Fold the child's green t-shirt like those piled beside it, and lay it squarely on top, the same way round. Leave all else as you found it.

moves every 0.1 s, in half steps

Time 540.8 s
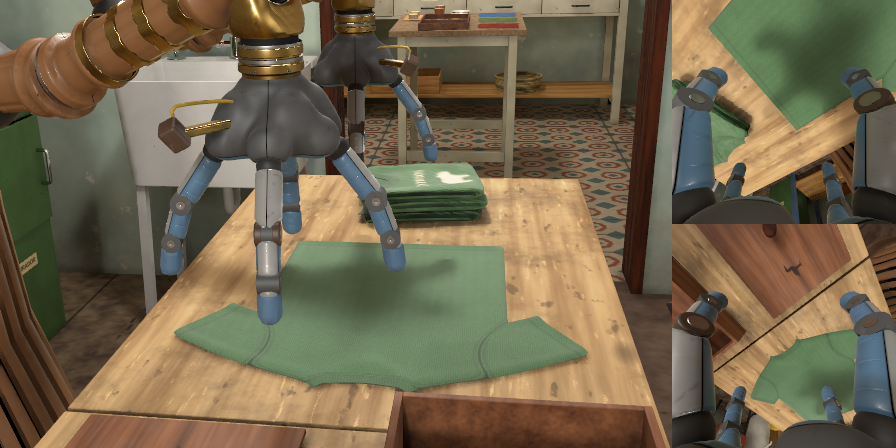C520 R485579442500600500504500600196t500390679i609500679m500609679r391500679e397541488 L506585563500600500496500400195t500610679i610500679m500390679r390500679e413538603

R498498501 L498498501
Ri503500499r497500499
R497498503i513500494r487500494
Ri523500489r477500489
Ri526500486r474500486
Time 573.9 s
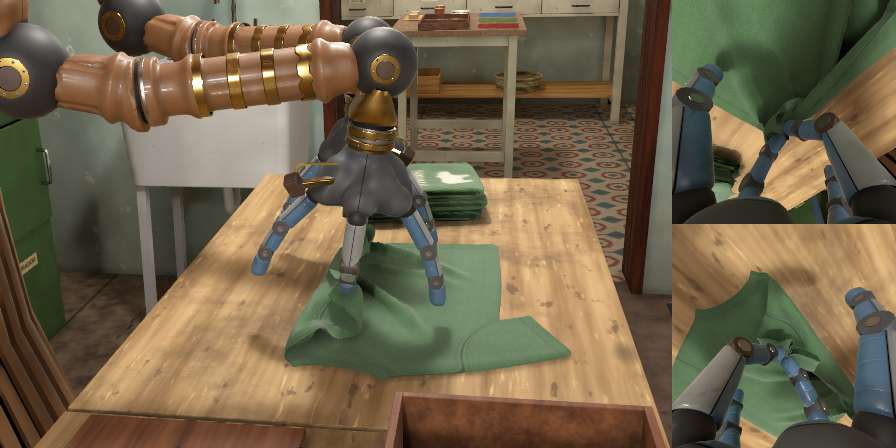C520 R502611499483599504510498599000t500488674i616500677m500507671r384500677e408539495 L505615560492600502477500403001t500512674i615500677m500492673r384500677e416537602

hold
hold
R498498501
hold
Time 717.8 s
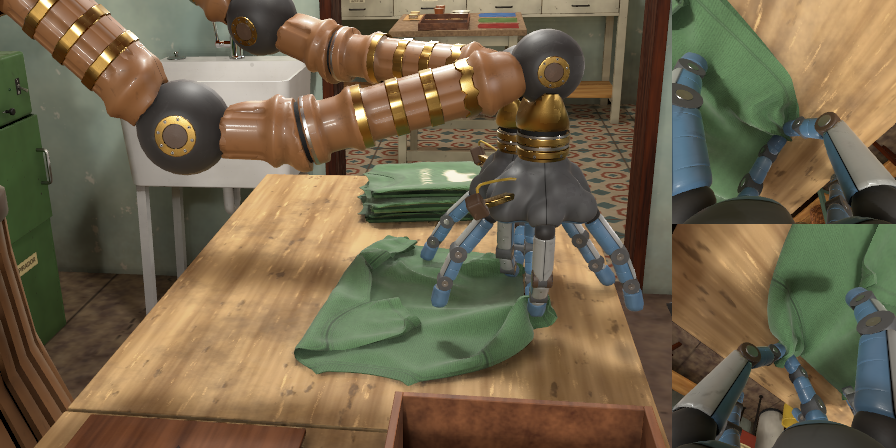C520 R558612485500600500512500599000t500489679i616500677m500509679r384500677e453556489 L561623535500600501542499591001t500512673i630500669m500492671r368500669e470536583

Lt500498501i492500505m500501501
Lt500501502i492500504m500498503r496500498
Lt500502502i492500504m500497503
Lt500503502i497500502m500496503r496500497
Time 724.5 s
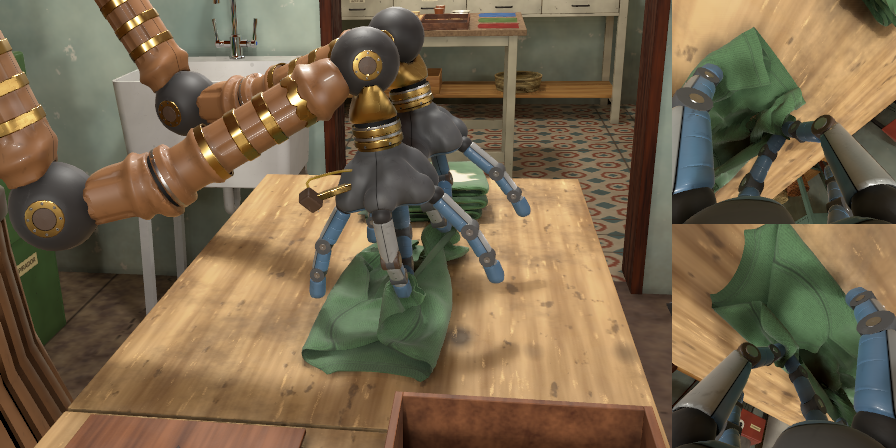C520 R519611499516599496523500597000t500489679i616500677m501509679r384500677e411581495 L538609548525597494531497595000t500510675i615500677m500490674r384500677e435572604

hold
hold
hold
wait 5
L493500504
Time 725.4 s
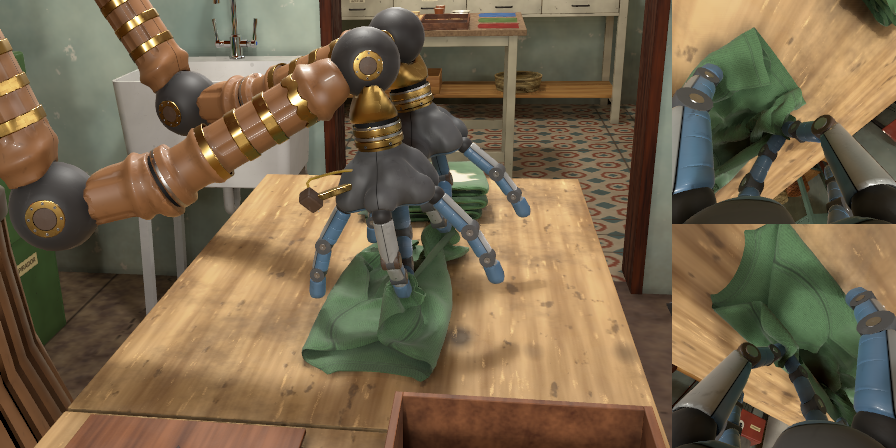C520 R519611499515599496523500597000t500489679i616500677m501509679r384500677e411581495 L538609548525597494531497595000t500510675i615500677m500490674r384500677e435572604

L488502505
L485504507500500503500
L484504508
L485502507
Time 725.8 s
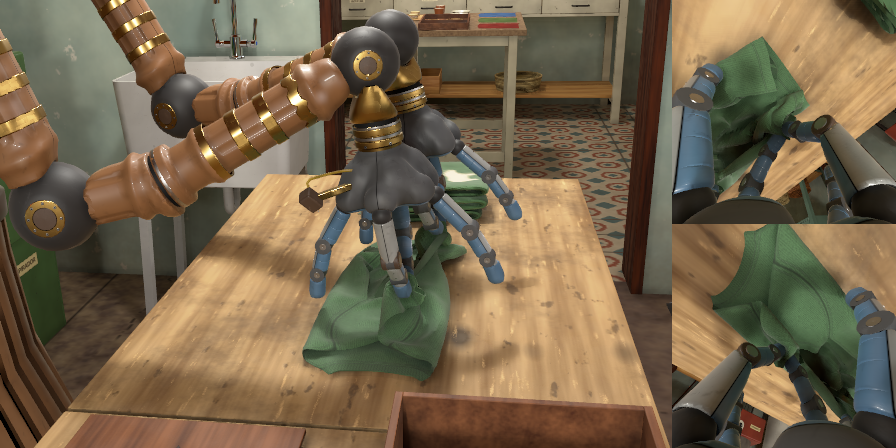C520 R519611499515599496523500597000t500489679i616500677m501509679r384500677e411581495 L535610549524597494532498595000t500510675i615500677m500490674r384500677e433573605

L488502505501500502500
Lt500490493i508500496m500518488r493500497
Lt500504500i517500491m500500498r480500489
Lt500514504i522500487m500487504r478500486
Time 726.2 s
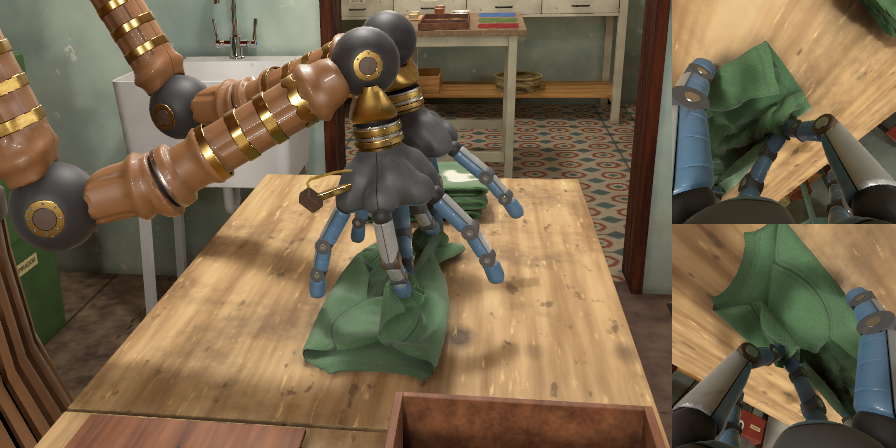C520 R519611499515599496523500597000t500489679i616500677m501509679r384500677e411581495 L534611550523597495532498595001t500511675i623500673m500490674r376500673e432574605

Lt500515505i520500487m500484505r478500484
Li515500488m500485505
Lt500504501m500494502r493500494
L497498500t500500499i504500496
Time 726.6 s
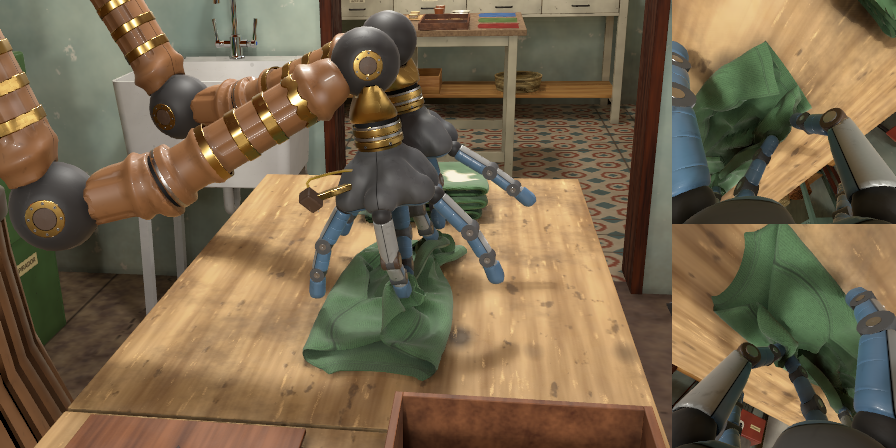C520 R519611498515599496523500597000t500489679i616500677m501509679r384500677e411581495 L534611550523597495532498595032t500525679i645500658m500474679r355500658e432573605

L496498501t500502500m500499500
L494498502t500508500m500493500
L491498502t500503500m500498500
L488496502t500506500m500494500
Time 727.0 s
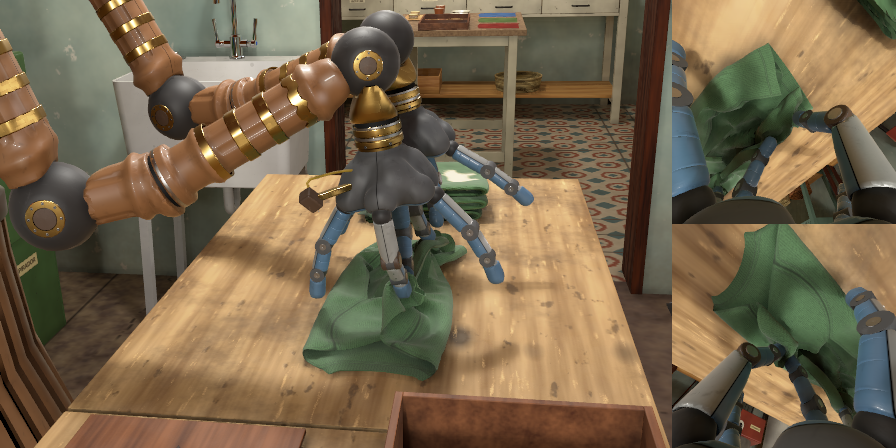C520 R519611498515599496523500597000t500489679i616500677m501509679r384500677e411581495 L533610550523597495532498595040t500530679i646500657m500470679r354500657e431574605

L488494502t500509500m500490500
Lt500514500m500485500
hold
hold
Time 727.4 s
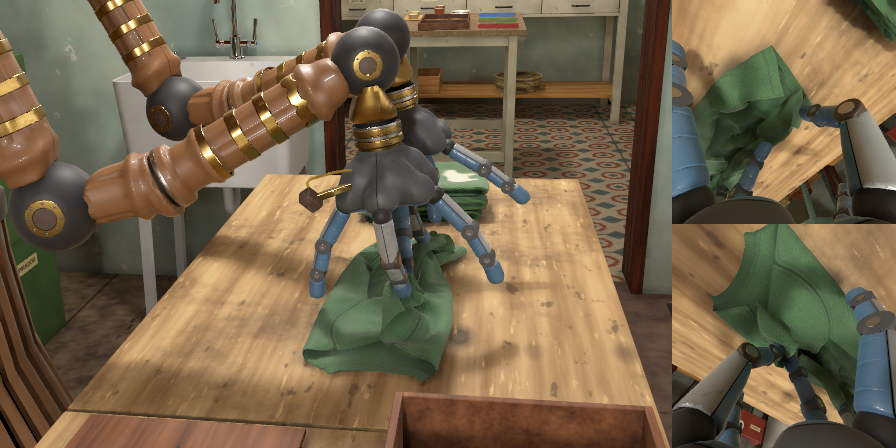C520 R519611498515599496523500597000t500489679i616500677m501509679r384500677e411581495 L532610550523597495532498595067t500544679i646500657m500457679r354500657e430574605

hold
hold
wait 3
R498500501 L498494501
Re500490503 L498486501e502488496
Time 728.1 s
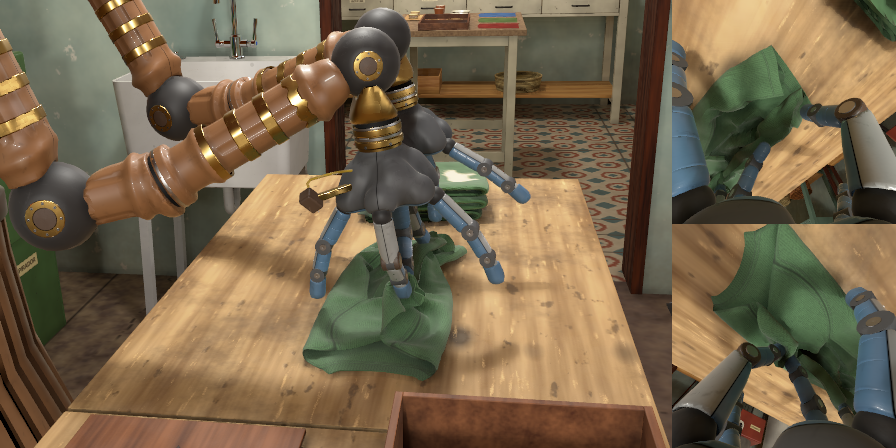C520 R519611499515599496523500597000t500489679i616500677m501509679r384500677e411581495 L532610550523597495532498595069t500544679i646500657m500455679r354500657e431574605

Re494480502 L498478501e502478496
R496500501e493474501 L497472500e502470499
Re492470499 L497468500e503466500
R498498501e493466501 L498464501e503462500
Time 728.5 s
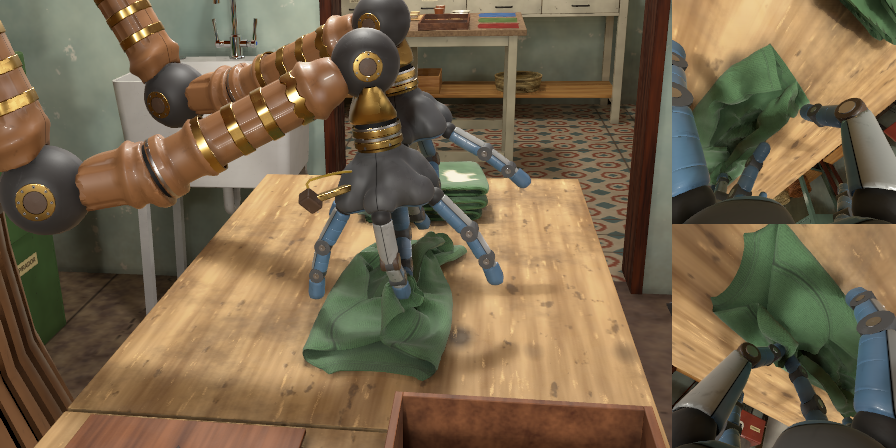C520 R518611498515599496523500597000t500489679i616500677m501509679r384500677e409575495 L532603550523597495532498595069t500544679i646500657m500455679r354500657e430569605

Re493464501 L498462501e503460500
Re493464501 L498462501e503460500
Re493464501 L498462501e503460500
Re494468499 L498464501e504464499
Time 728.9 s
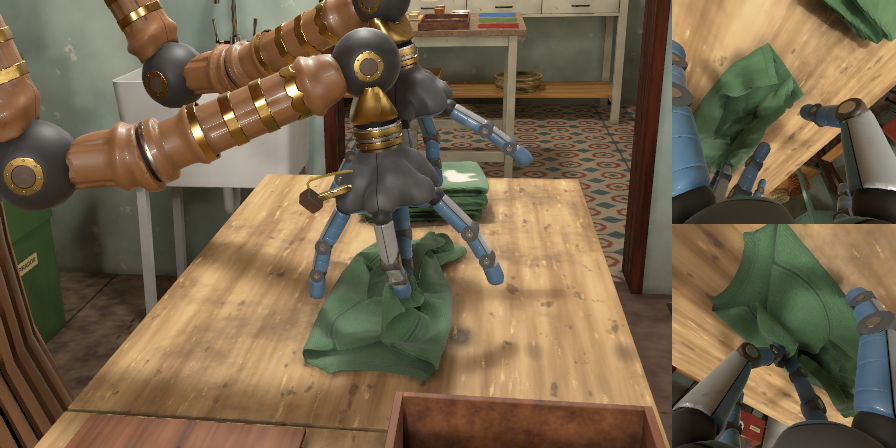C520 R519611499515599496523500597000t500489679i616500677m501509679r384500677e407568496 L532594550523597495532498595069t500544679i646500657m500455679r354500657e430560605

Re497472500 L497468500e504468499
R498496501e497476500 L497474500e503474500
Re500484500 L498482501e503482500
Le503490500
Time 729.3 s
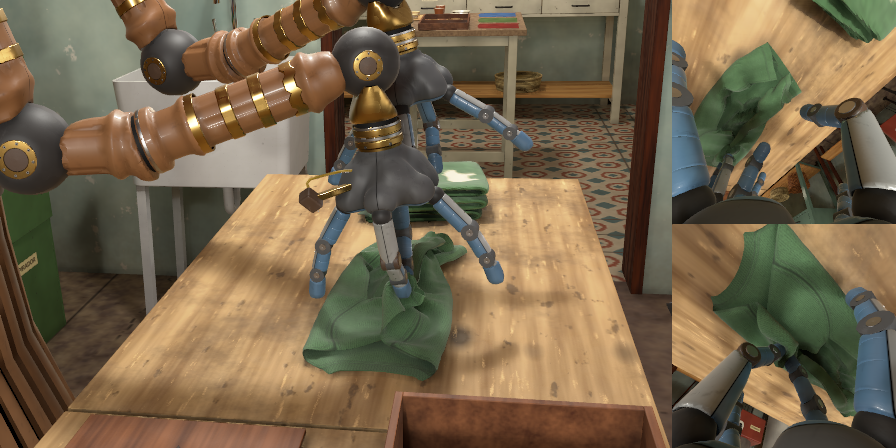C520 R518611499515599496523500597000t500489679i616500677m501509679r384500677e406563496 L532590550523597495532498595069t500544679i646500657m500455679r354500657e430555605

L498496501
hold
hold
R497498500 L498498501500498500500
R493500501 L498498504498492501500t500501500m500499500
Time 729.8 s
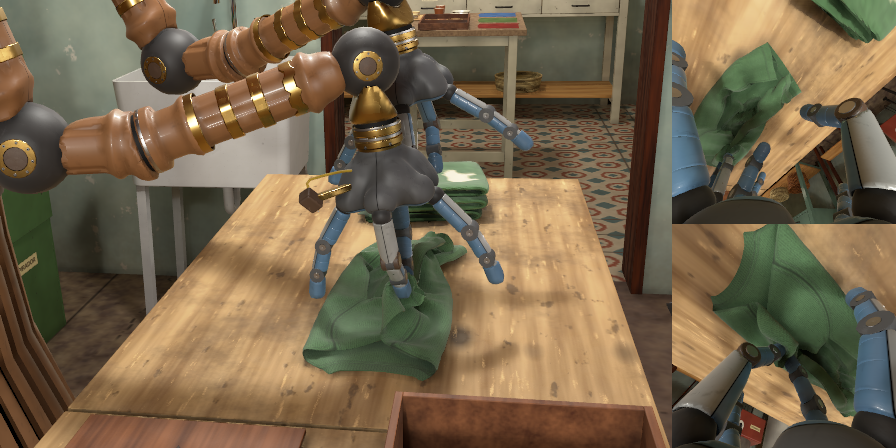C520 R518611499515599496523500597000t500489679i616500677m501509679r384500677e405562496 L532590550523597495531498595069t500544679i646500657m500455679r354500657e431554605

R490502503499500498500 L498500504497486503500t500502500m500498500
R487504503 L501500504498482504500
R485504504500500497500 L501498504499478506500t500502500m500498500
R487504503 L501498504499476506500
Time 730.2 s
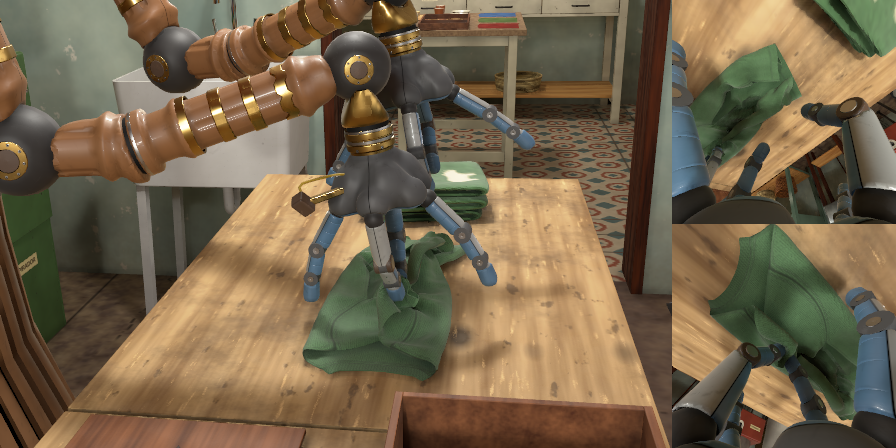C520 R516612499516599496523500597000t500489679i616500677m501509679r384500677e402563496 L532590551521598496518500598073t500547679i646500657m500453679r354500657e432553604

R488504502 L501500504497474505500t500502500m500498500
Rt500518487i508500497m499474480r492500496 L502500506497472505500t500502500
R496498501t500509495i520500489m499488492r480500489 L502500506498470507500t500502500m500498500
R494496502t500495499i526500483m499506499r480500488 L501502507496470508500t500502500m500498500
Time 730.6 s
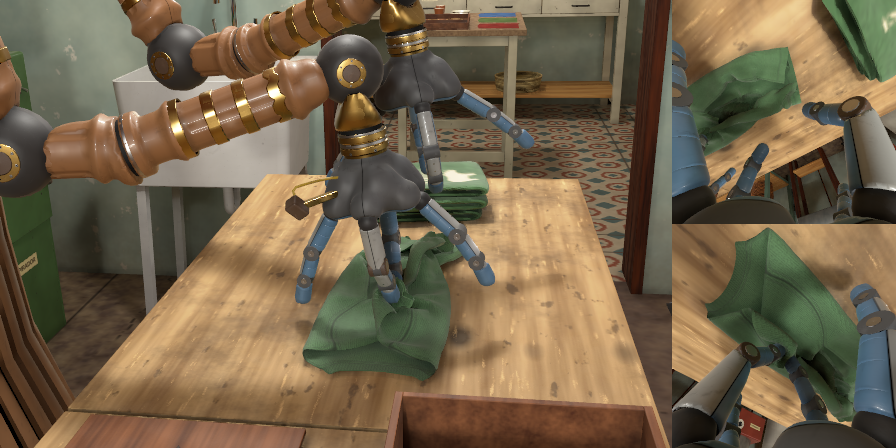C520 R515613499517599496523500597001t500489679i625500673m500510679r376500673e400563496 L533591552517599499496502600078t500549679i646500657m500451679r354500657e434552602

R491496502t500498500i521500485m500503500r484500489 L501502507496470508500t500502500m500498500
R493486501t500492500m500509500r486500489 L499500506498470507500t500502500m500498500
R497476500t500488500m500513500 L501500504498472507500t500502500m500498500
R507472499t500485500m500516500 L502500506497472505500t500502500m500497500
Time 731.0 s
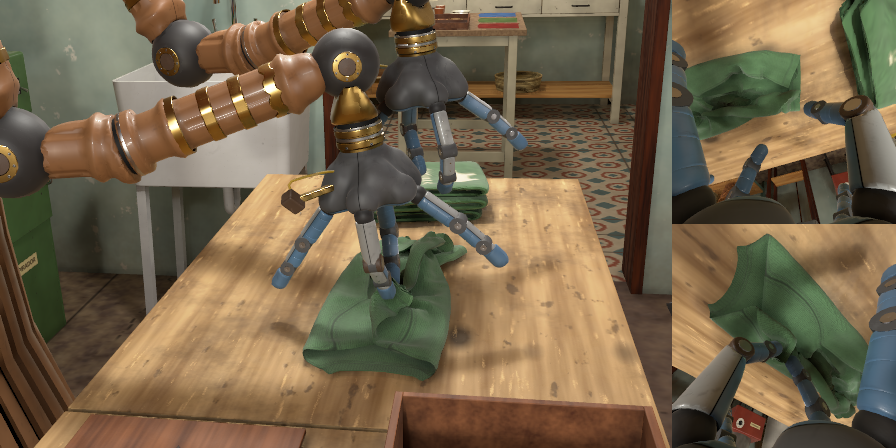C520 R514610499517598496523500597018t500481679i646500658m500518678r356500659e400564496 L533591553511599500473503596083t500551679i646500657m500449679r354500657e437550600

R516470497t500484500m500517500 L502502506497472505500
R523472497501500507500t500484500m500518501 L501502504498476507500t500502500
R526476497501500514500t500485500m500516501 L501500504497478505500t500502500m500498500
R523480497503500516500 L501500504498482504500
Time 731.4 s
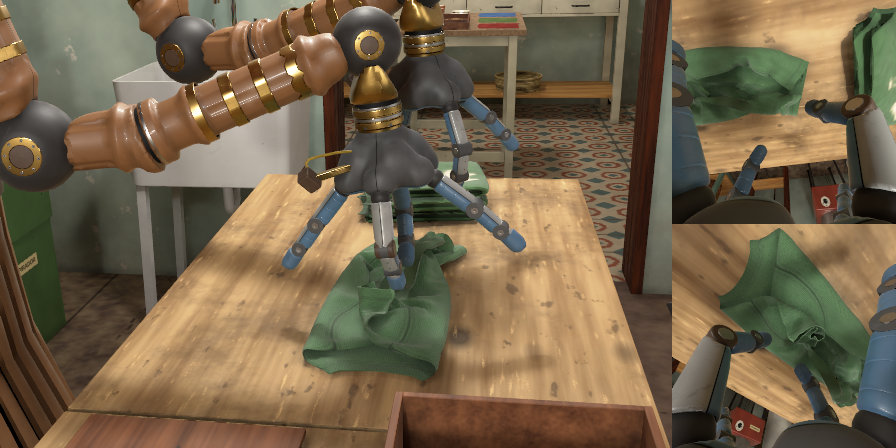C520 R519605498512599497523500597060t500460679i646500658m500539679r354500657e409561495 L534592554507600499454504589087t500554679i646500657m500446679r354500657e439549599

R516486497504502515500m500506500 L501500504500484503500
R509492498
L497498503498498501500
L496498501
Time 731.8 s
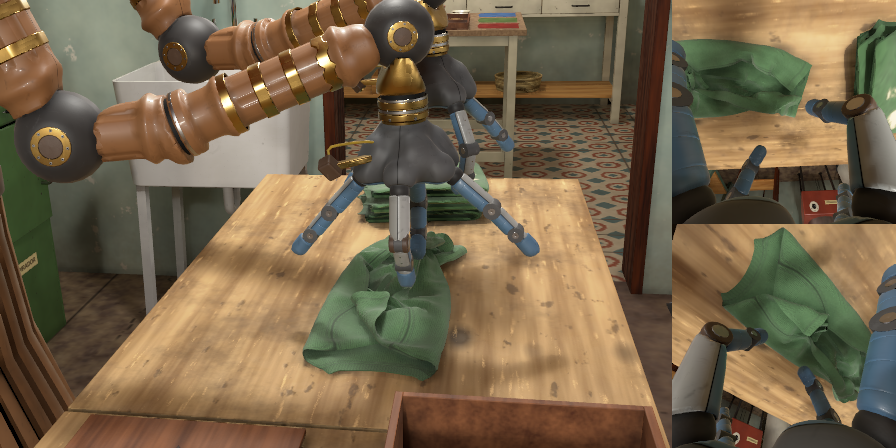C520 R521603498505600499523500597070t500455679i646500658m500545679r354500657e416559495 L534592554505600499448503585089t500555679i646500657m500445679r354500657e439549598

hold
R497498503500498500500t500502500m500497500
R498500507500494500500m500496499
R499504511500490500500t500509497i497500503m500486495r505500505 L498498501500498500500
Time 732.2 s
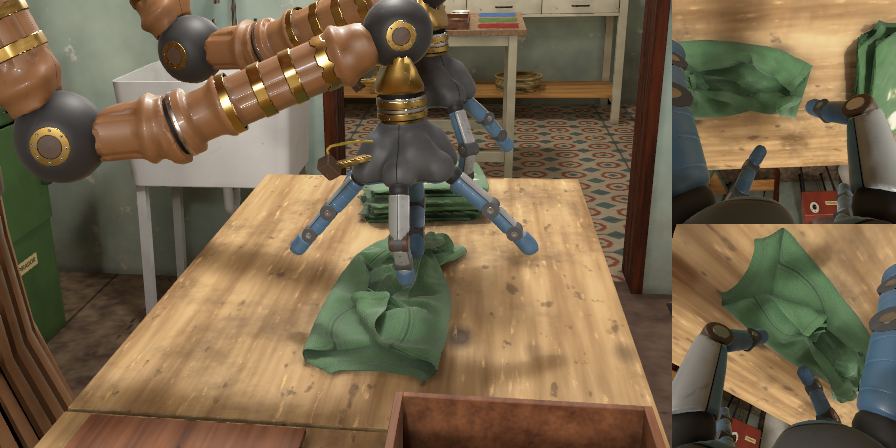C520 R521603498505600499521500598066t500457679i646500658m500543679r354500657e416559495 L534592554505600499448504585089t500555679i646500657m500445679r354500657e439549598

R499506514500488500500t500504500i500500499m500496500r500500501
R496506514500486500500t500505501i501500499m500496502 L497498503501498502500
R496508514500484500500t500508502i502500498m500494503r498500498 L498498501501498502500
R496510514500484500500t500504499i499500501m500494498r500500499 L500498500501498502500
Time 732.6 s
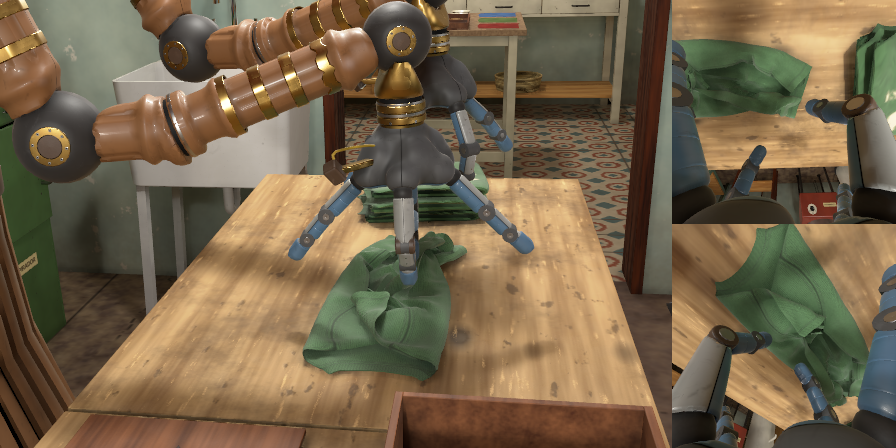C520 R521605501505600499511500599051t500465679i646500657m500535679r355500659e416559495 L534592554504600499446503584089t500555679i646500657m500445679r354500657e440548598

R494512515500482500500t500513494i493500506m500480491r503500502 L500500500500496503500
R493514514500480500500t500504500i501500500m500496500r497500498 Lt500499500m500501500
R490514510502480499500t500507502m500495503 L497498500500498500500
R489516509502480499500t500505503m500497504 L497498500500496500500
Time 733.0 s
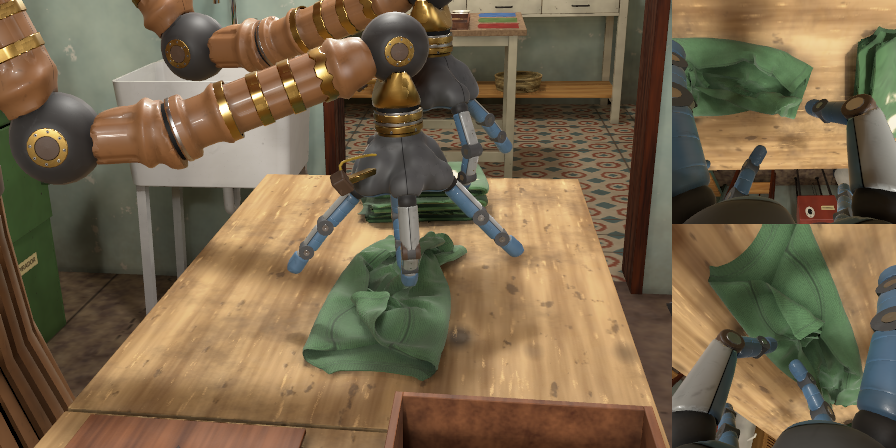C520 R520608504505600501496500600032t500473678i645500659m500525678r358500661e414560495 L535593554502600500444502583088t500554679i646500657m500446679r354500657e441548597

R487520506500484500500t500507501m500494501 L499498498501496502500
R483524501499490498500t500506497i497500503m500490495r501500500 L500500500500496503500
R475524498499494498500t500501500i501500500m500499500r499500498 L498502501500496503500
R465524495500496500500t500503501m500498501 L497500500
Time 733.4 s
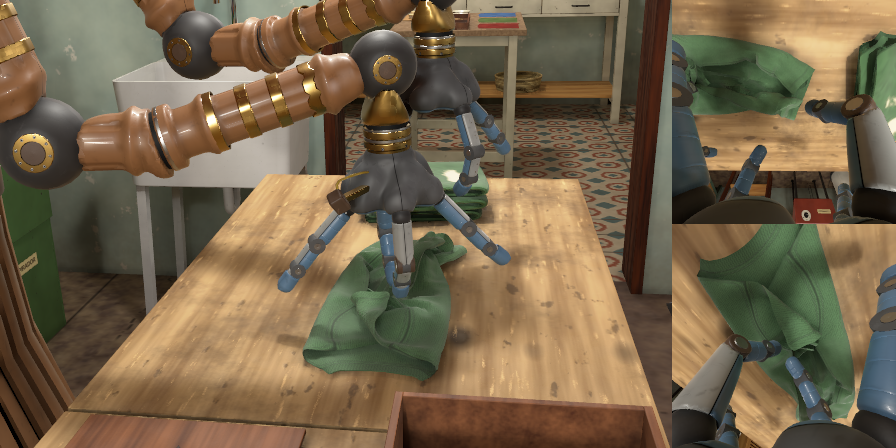C520 R517613504505600501487500599016t500481677i645500658m500517676r358500661e409561495 L535593554501600500442501581088t500554679i646500657m500446679r354500657e442547597

R462516495502496499500t500501502i501500499 L497498500501496502500
R461508496t500501500m500499500 L497500500t500499500m500501500
R461500493499500498500t500510495i498500502m500486493r497500498 L499502498500496503500
R460500492499500498500t500516491i494500505m500478487r502500501 L499502498500496503500
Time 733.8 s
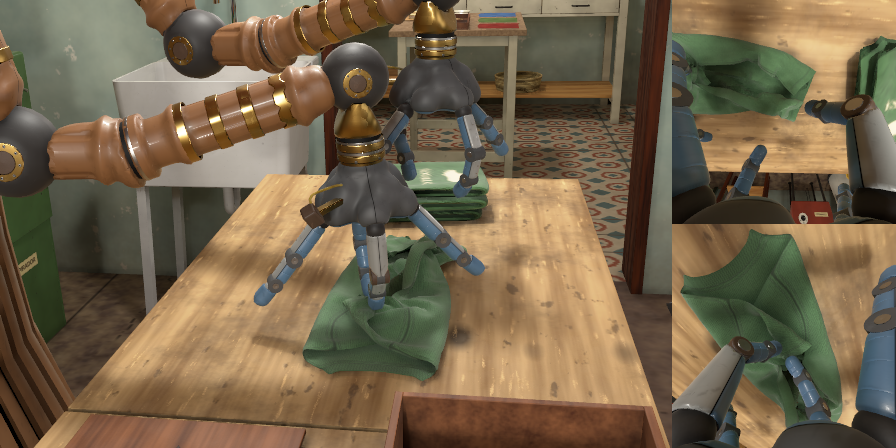C520 R508616503506600501485500599010t500485678i644500659m500514677r359500662e400563496 L534593553499600500439499579086t500553679i646500657m500447679r354500657e443546596

R458500493i491500507m500480487r506500504 L499502498501496502500
R460500492502500499500i491500507m500487492r508500506 L499502498501496502500t500499500m500501500
R458500490t500507496i492500506m500489493r508500506 L499504498501494502500
R460502492499500498500t500506496i492500505m500490494r508500505 L499504498503494503500
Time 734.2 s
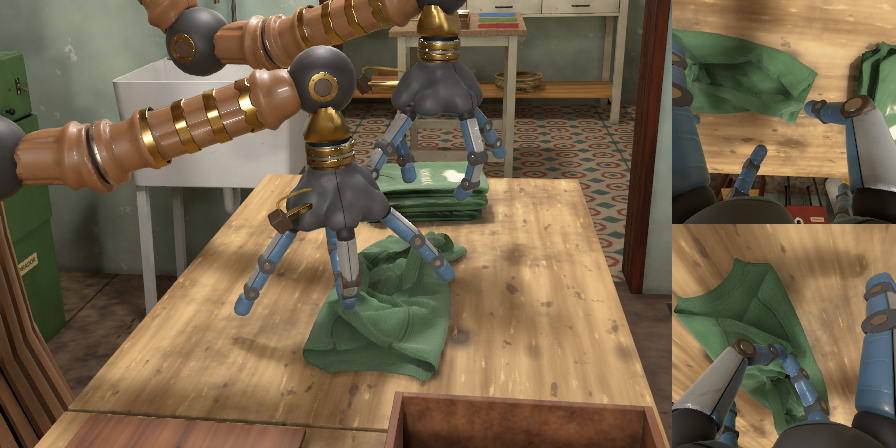C520 R499616501508600502485499599000t500489675i634500667m500509674r367500668e391565496 L534594553497600501436497577085t500552679i646500657m500448679r354500657e443545595

R475502495t500506497i492500505m500491495r508500505 L499502498
Rt500505497i493500504m500492495r508500505
R498498501i493500504m500493496r509500505
Rt500504498i494500503m500494497r506500503
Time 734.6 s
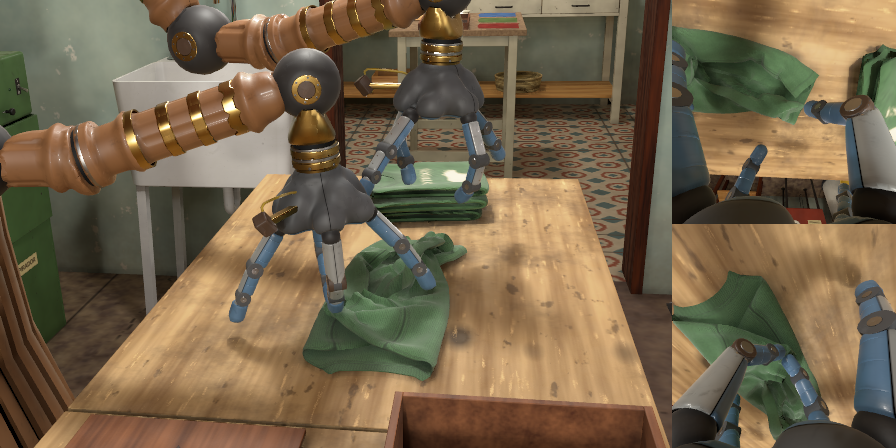C520 R496617500508600501485500599000t500489676i625500673m500509674r377500674e387565496 L535595552496600502435496576084t500552679i646500657m500448679r354500657e444545595

Ri495500503m500495497
Rt500503498i496500502r503500501
Rt500503499i497500501m500496498r504500501
Rt500502499m500497499r504500501
Ri498500501m500498499
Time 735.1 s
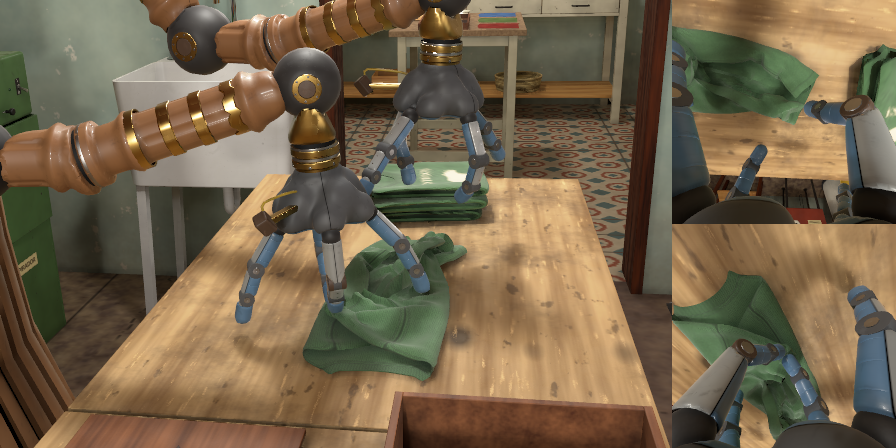C520 R496617500508600501485500599001t500489676i618500676m500509675r384500676e387565496 L534595552496600502435496576084t500552679i646500657m500448679r354500657e444545595

Rt500501500i497500501m500498500
R494500499i499500500m500499500r499500500 L497500500
R480500498t500498501i508500496m500502501r490500496 L497504497503496500500
R466500497502500499500t500495501i520500489m500507502r478500488 L498508494504494502500t500499500m500501500
R462496495t500490502i522500486m500512503r478500486 L496510493505496503500
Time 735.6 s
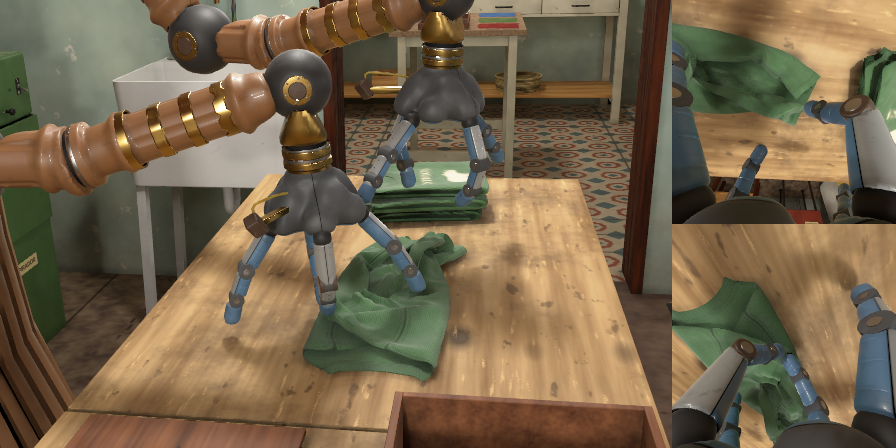C520 R492617500508600502485500599005t500486677i625500672m500511676r374500672e383566496 L534596552495600504434494575084t500552679i646500657m500448679r354500657e445544594

R464488494500500497500t500495502i519500486m500508503r481500486 L496512493504496502500
R468478493t500494501i513500490m500508502r488500490 L499512493503494503500
R469472494500500497500 L499512493503494503500m500501500
R476470493502500496500t500496500m500504500r497500498 L499512493504494502500
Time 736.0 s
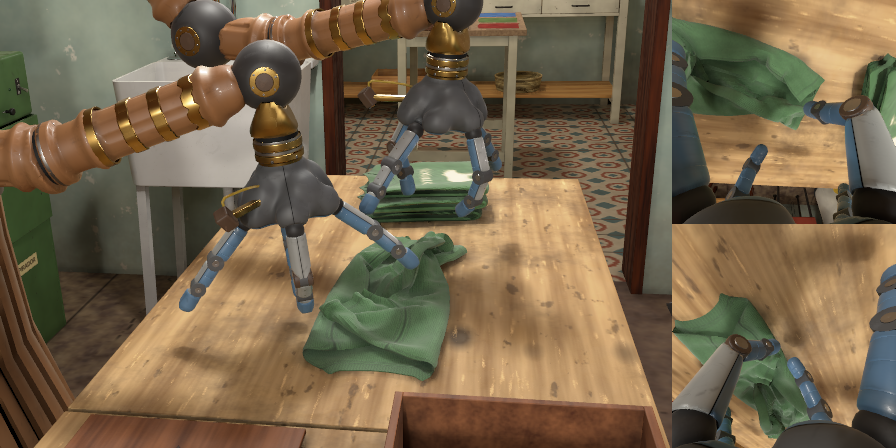C520 R486614498510599502485500599022t500479679i645500658m500521679r356500659e376566497 L534599550493600506431491572082t500551679i646500657m500449679r354500657e447542592

R481472492501500494500 L498514494504496502500
R482468491501500494500t500498500m500502500 L498514494501496502500
R484464490502500493500t500498500m500503500 L498512494501496502500t500499500m500502499
R487462490502500493500 L498512494501496502500m500501500
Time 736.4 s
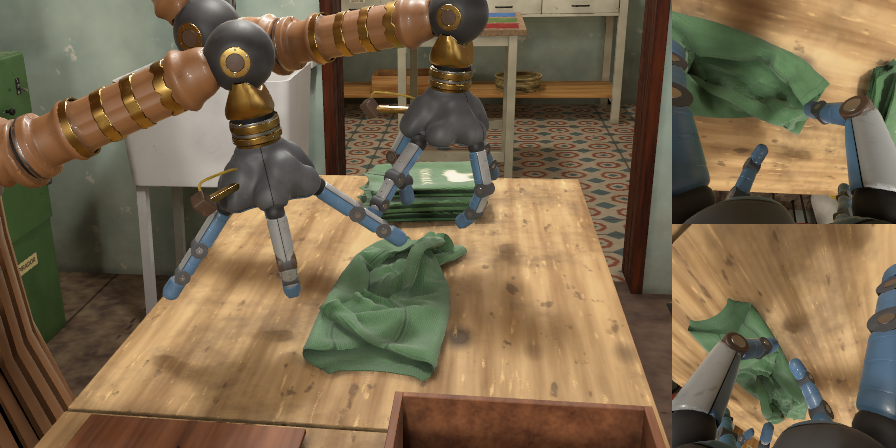C520 R482606496516599503485499599030t500475679i646500657m500524679r354500657e370566497 L534603548490599509429487569081t500551679i646500657m500450679r354500657e448540590

R490464490501500494500t500498500m500502500 L498510494503496500500
R492468494501500494500 L496510495503498500500
R493472495501500494500 L496506495501498502500
R495482497
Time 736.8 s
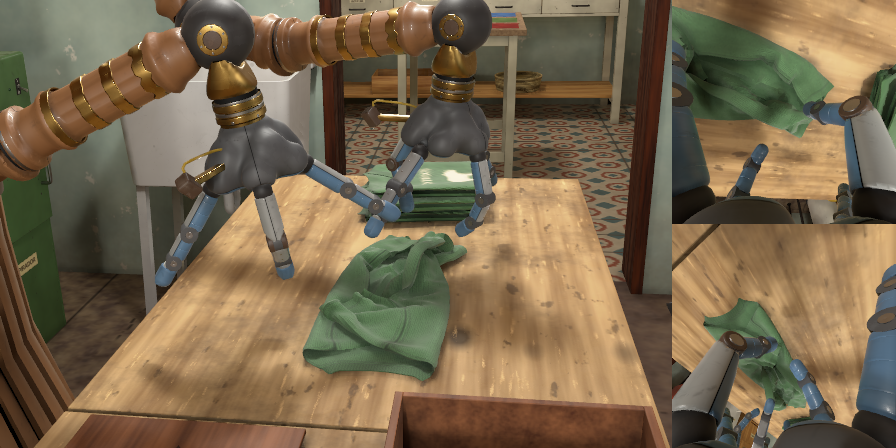C520 R480599494520598504484499599033t500474679i646500657m500526679r354500658e368565498 L534605547489599510427485567080t500550679i646500657m500450679r354500657e449539588

hold
hold
hold
hold
L498508501
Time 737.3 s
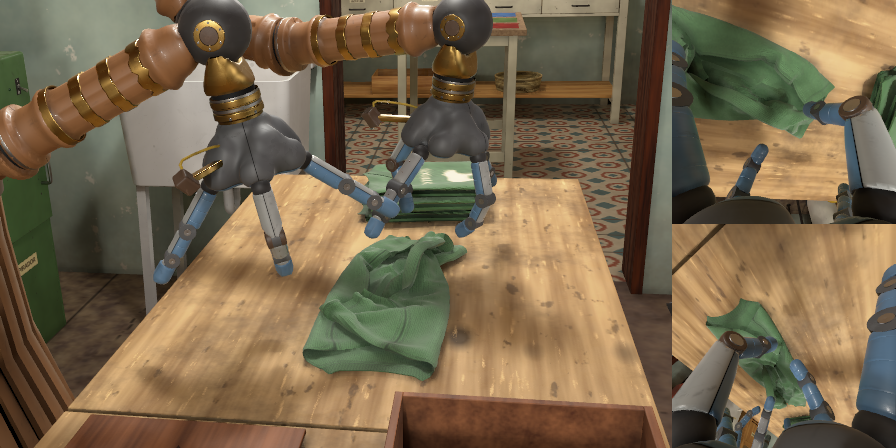C520 R480598493520598504484499599033t500473679i646500657m500526679r354500658e368565498 L534605547489599510427485567080t500550679i646500657m500450679r354500657e449539588

L498518501
L498526501
L498526501
L500524503500498500500
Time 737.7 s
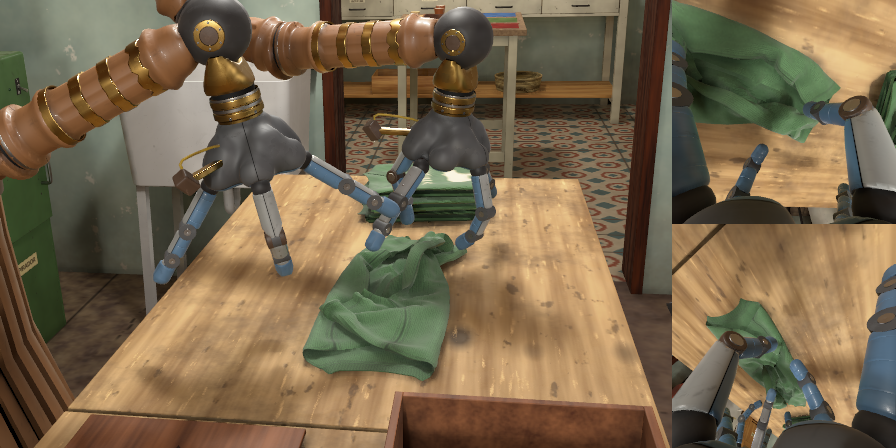C520 R480598493520598504484499599033t500473679i646500657m500526679r354500658e368565498 L534611546488599510427485567080t500550679i646500657m500450679r354500657e449539588

L500520503
L500516503500500500500
L498512504t500497500m500503500
L492508506501500502500t500496499i499500501m500507498r501500501
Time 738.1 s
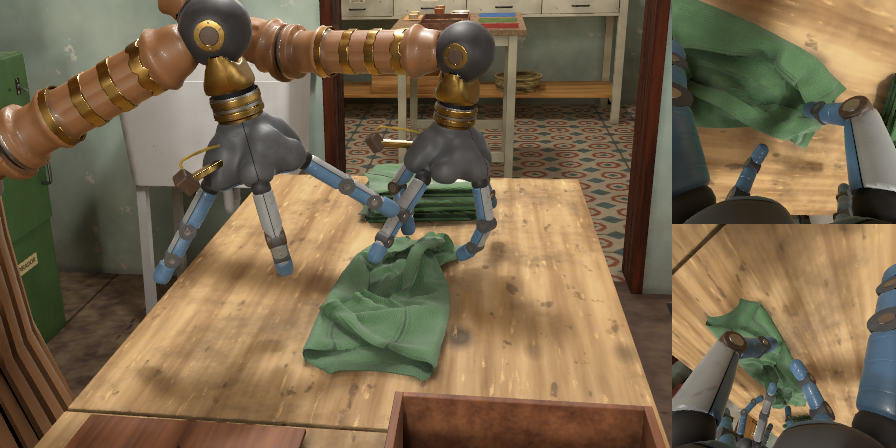C520 R480598493520598504484499599033t500473679i646500657m500526679r354500658e368565498 L534614547488599510427484566080t500550679i646500657m500450679r354500657e450538588

L486506509t500498500i500500501m500503500r499500500
L481502508501502502500t500496500m500505500
L478502508t500494501m500506501
L479500507t500490500m500505500r501500501
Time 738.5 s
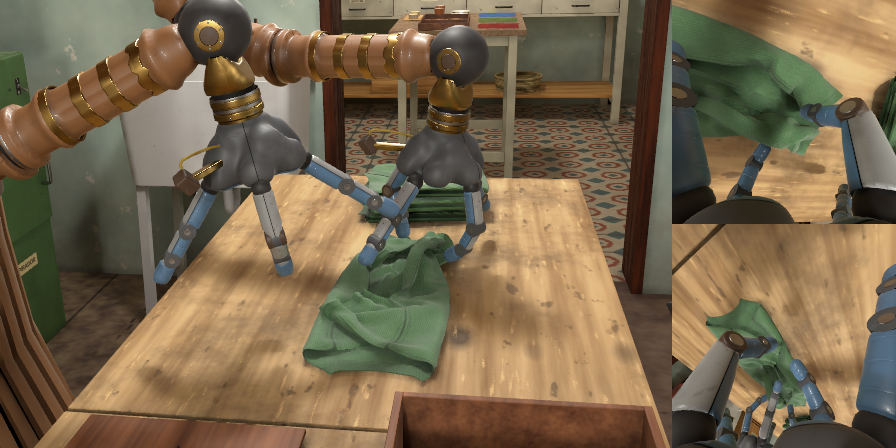C520 R480598493520598504484499599033t500473679i646500657m500526679r354500658e368565498 L531616548487598512428482567066t500544679i646500658m500457679r353500657e448540589

L481500505501500502500t500495500m500505500
Lm500503499
L496498501t500494497i497500502m500512496r502500502
Lt500498500i500500499m500502500r500501500
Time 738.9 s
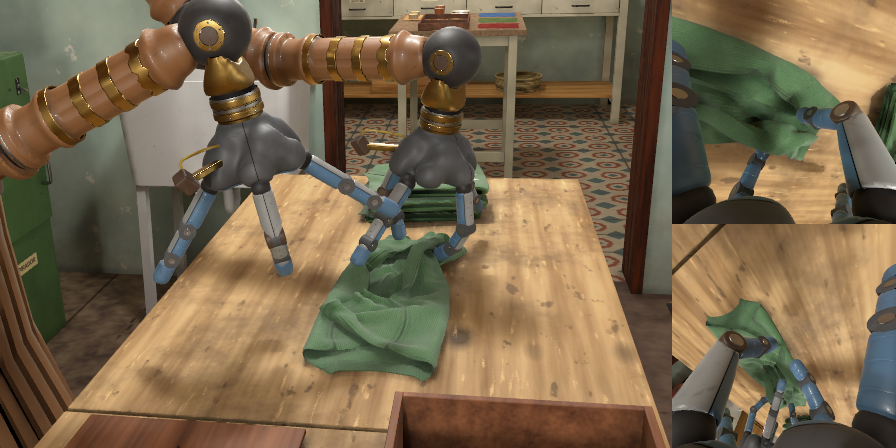C520 R480598493520598504484499599033t500473679i646500657m500526679r354500658e368565498 L529616549486598512428481567053t500537678i645500659m500464678r354500658e446542589

Lt500496498i499500500m500506498r501500501
Lt500490497i496500504m500513495r504500503
Lt500499500i501500499m500501500r500500499
Lt500497500i497500503m500505499r501500501
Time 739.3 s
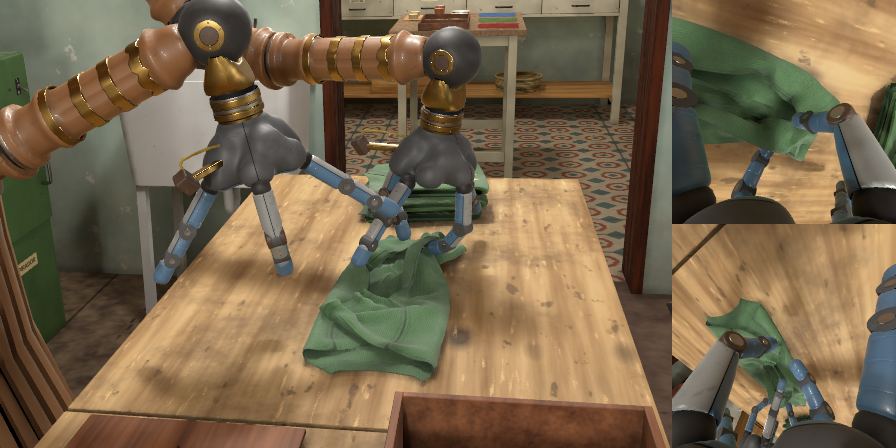C520 R480598493520598504484499599033t500473679i646500657m500526679r354500658e368565498 L529616549486598512428481567035t500529676i642500660m500474675r358500660e446542589

Lt500507503i504500497m500490504r496500497
hold
hold
hold
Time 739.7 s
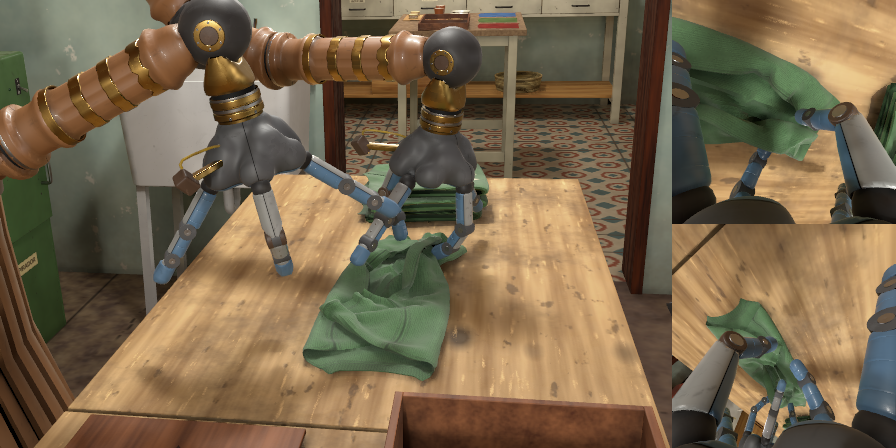C520 R480598493520598504484499599033t500473679i646500657m500526679r354500658e368565498 L529616549486598512428481567050t500535679i646500657m500465678r354500657e446542589

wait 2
L497498503
L493494504t500498499m500502499
L491490505499498498500t500493497i497500502m500509496r503500502
L489486506t500496500i499500500m500504500r501500500
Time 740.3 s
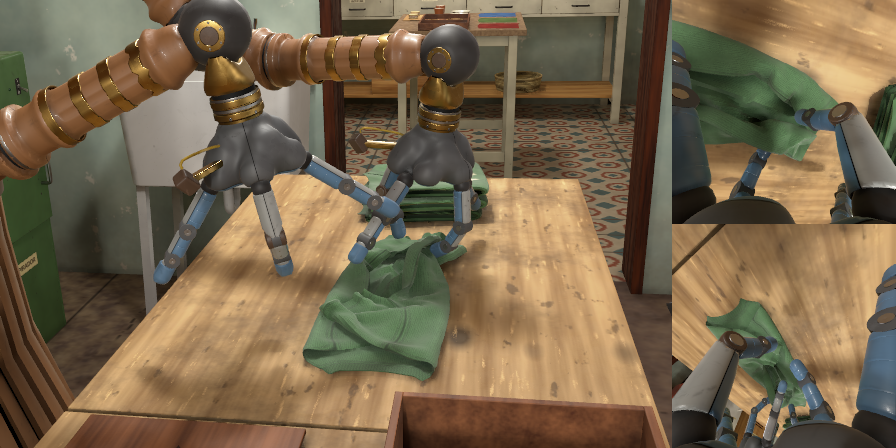C520 R480598493520598504484499599033t500473679i646500657m500526679r354500658e368565498 L528615549486598512427482566046t500533678i645500658m500467677r355500659e445543590

L488484507499498498500i501500499r499500499
L490484503497498497500t500499502m500500503
L491486502497500497500t500497501m500503501
L493486504497500497500t500495500m500505500
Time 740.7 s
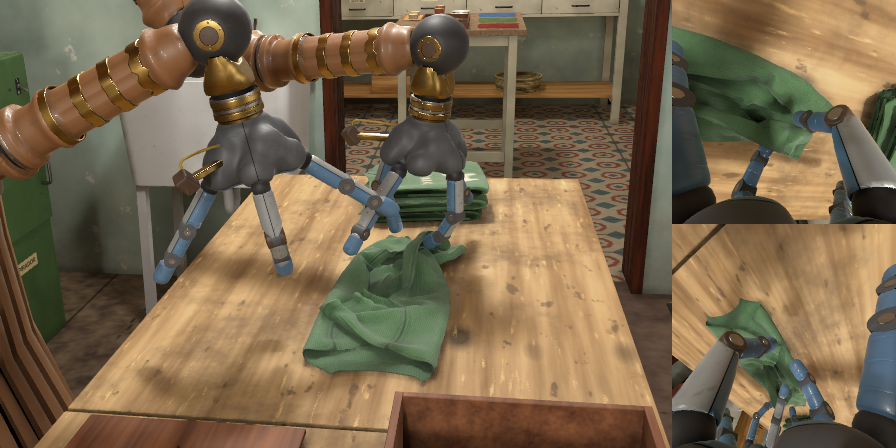C520 R480598493520598504484499599033t500473679i646500657m500526679r354500658e368565498 L526612550488599510426485566041t500530679i647500657m500469679r357500660e442545591

L493486504496500495500t500495500m500506500
L493488504496500495500t500495500m500505500
L494492502497500497500t500496500m500505500
Lt500493497i497500503m500510495r499500499
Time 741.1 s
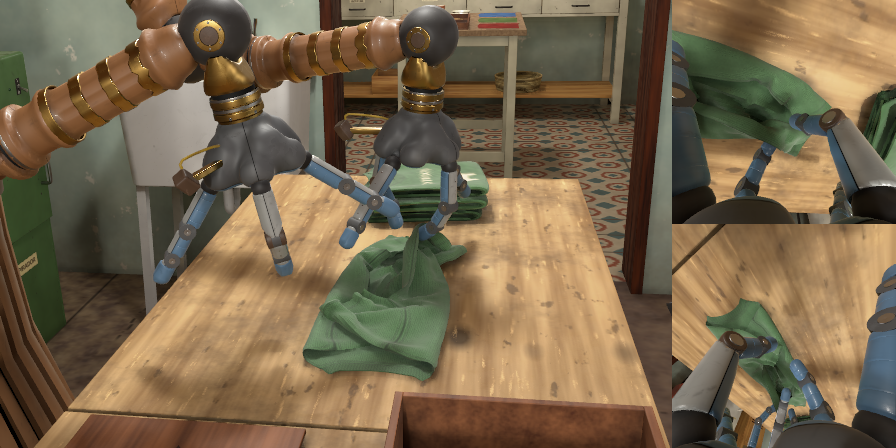C520 R480598494520598504484499599033t500473679i646500657m500526679r354500658e368566498 L525610550491599508426489566028t500524679i646500657m500476679r356500660e439548593

L498498501t500498500i499500500m500502500r498500498
Lt500496498i498500502m500506497r499500499
Lt500492496i496500504m500511494r502500501
Lt500502501i504500496m500498501r496500496
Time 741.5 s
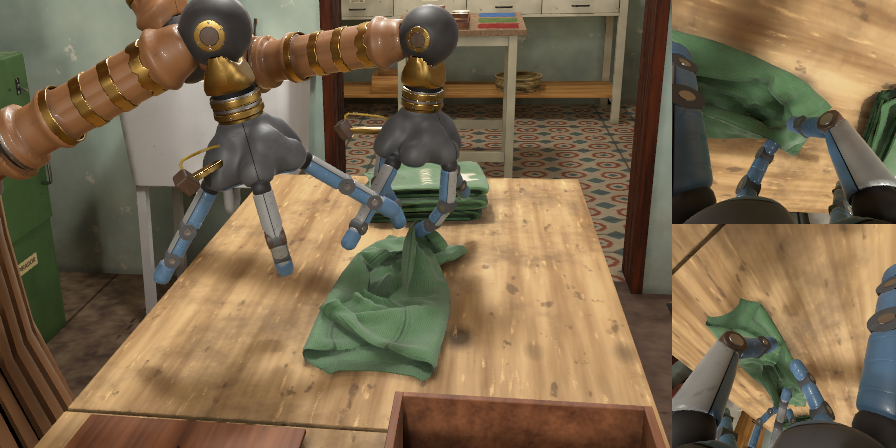C520 R480598493520598504484499599033t500473679i646500657m500526679r354500658e368566498 L525610550491599508426488566013t500517676i642500661m500484675r359500662e439548593

Li504500497r495500496
Lr497500497
Lr495500496
hold
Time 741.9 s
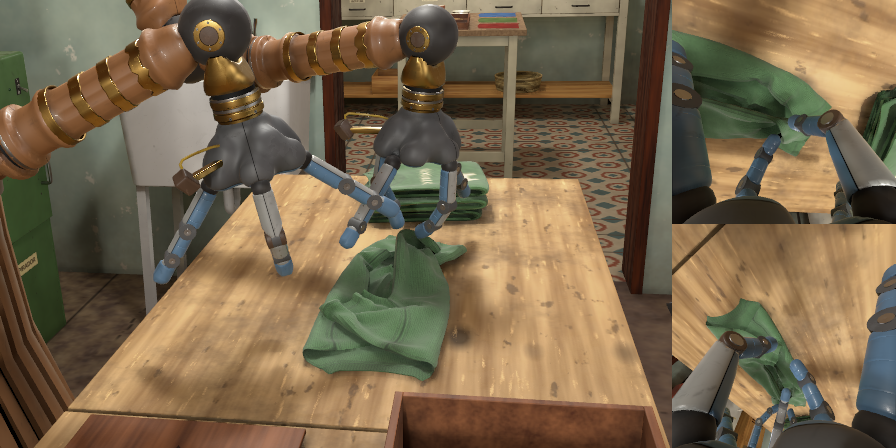C520 R480598493520598504484499599033t500473679i646500657m500526679r354500658e368565498 L525610550491599508426488566023t500522679i646500658m500479678r357500660e439548593

hold
hold
hold
L498498504499498498500t500503500m500496501
L497500505497498497500
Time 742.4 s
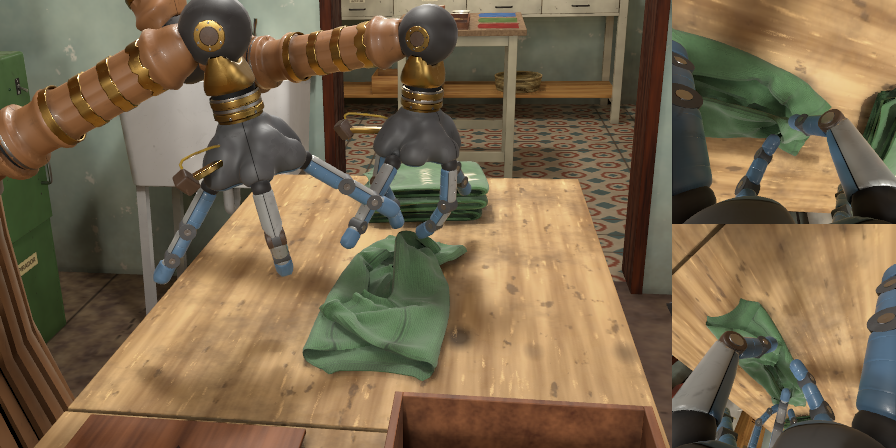C520 R480598493520598504484499599033t500473679i646500657m500526679r354500658e368565498 L525610550492599507425489565027t500524679i645500659m500477679r354500658e438548593

L497504505496498495500t500506500m500494500
L497508505496496495500
L497510505497496497500
L498512504497498497500
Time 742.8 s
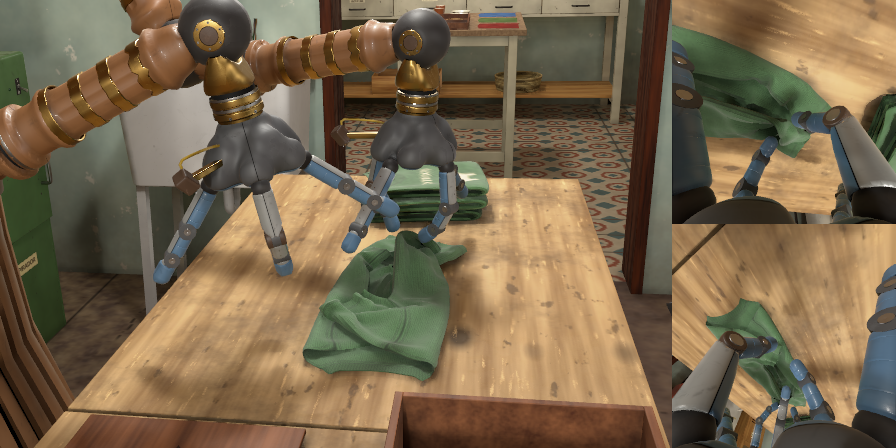C520 R480598494520598504484499599033t500473679i646500657m500526679r354500658e368566498 L525611551494600505424492564036t500528679i645500659m500472679r354500658e436550595

L498514504497500497500
L497514503
L496508501499500498500
hold
